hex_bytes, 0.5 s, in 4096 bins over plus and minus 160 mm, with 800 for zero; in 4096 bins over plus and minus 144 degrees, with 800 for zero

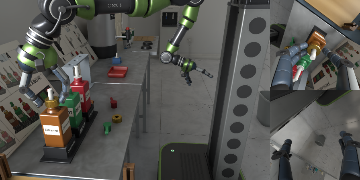R 372 483 1224, 66 75 7, -63 50 60, 126, tips 0 -75 146, 12 74 147, -12 74 147. L -229 258 531, 8 100 3, -94 9 -34, 39, tips 0 29 145, 12 -28 146, -12 -28 147. Base. Camera 1217, -1 41 91, 100 2 0

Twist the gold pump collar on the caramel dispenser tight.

800800800800800800000800800800800800800800800800800800800800800800E248007A480180086A80180086B801800800800
